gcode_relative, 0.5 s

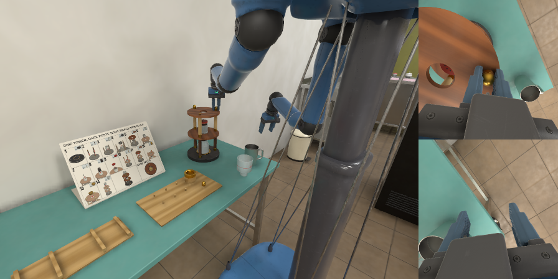R 447 -386 166, 25 -8 -97, -30 -95 0, 65. L 645 -135 308, 11 -8 -99, -57 -82 0, 20. Base. Camera -312 683 662, 71 -57 -41, -62 -78 1

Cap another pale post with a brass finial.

T2 G91 G1 X0.2 Y-0.3 Z-2.7 A0.0 B0.0 C0.0 S0.0
